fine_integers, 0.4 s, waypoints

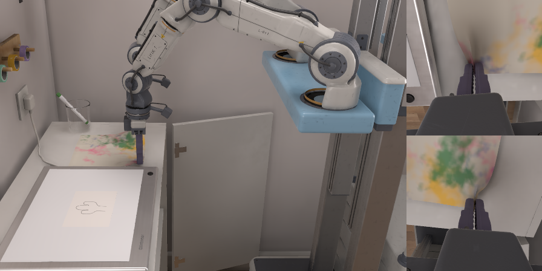R 757 -165 42, 0 0 -100, 3 -100 0, 2. L 747 -4 14, 0 0 -100, 6 -100 0, 3. Camera 626 1176 653, -5 -90 -43, -100 4 3
75671,-16453,4166,-31391,-530,-75,208,74716,-394,1352,31389,989,49,254

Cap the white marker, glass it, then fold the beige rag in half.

75685,-16452,4161,-31391,-526,-66,191,74593,-258,3746,31385,986,3,518
